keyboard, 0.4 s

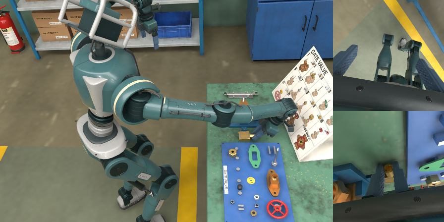R 284 1187 946, -54 84 4, -8 0 -100, 17. L -165 909 1329, 0 100 0, 53 0 -85, 110. Base. Camera 1196, -7 72 69, 100 9 0

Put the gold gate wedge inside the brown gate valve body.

R> r22 x17
